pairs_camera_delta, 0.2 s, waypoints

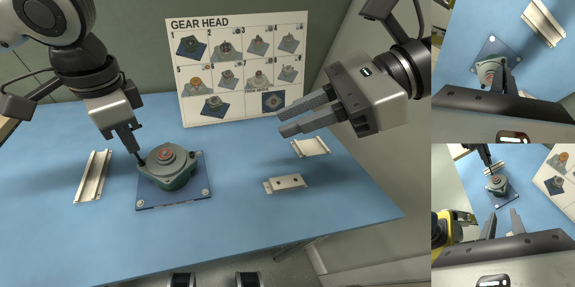R 115 -35 280, -76 34 56, 15 -74 66, 30. L -160 1 329, 0 66 75, -57 -62 54, 5. Base. Camera 392, 0 -66 -75

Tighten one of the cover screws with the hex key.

R: position x=+0 y=+0 z=+0 rotation rx=+0.0 ry=-0.1 rz=-0.1 | L: position x=+0 y=-2 z=-2 rotation rx=+0.0 ry=-11.4 rz=-12.9 grip=-5 | base forward=+0 left=+0 turn_left=+0.0
